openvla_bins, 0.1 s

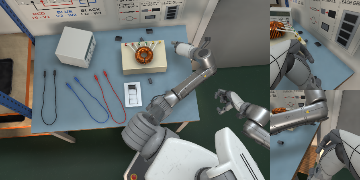R 411 67 1326, -56 28 78, -7 -95 30, 27, tips 15 21 122, 17 81 123, 7 47 80, -11 43 71. L 265 -258 1454, 13 -34 93, 98 18 -8, 28, tips 15 -20 122, 17 -82 123, 7 -47 80, -11 -43 71. Base. Camera 1382, -2 -30 -95

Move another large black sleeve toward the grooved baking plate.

128 128 128 128 128 128 65 128 128 128 128 128 128 128 128 128 128 128 128 128 128 128 128 128 128 71 128 128 128 128 128 128 128 128 128 128 128 128 128 128 128
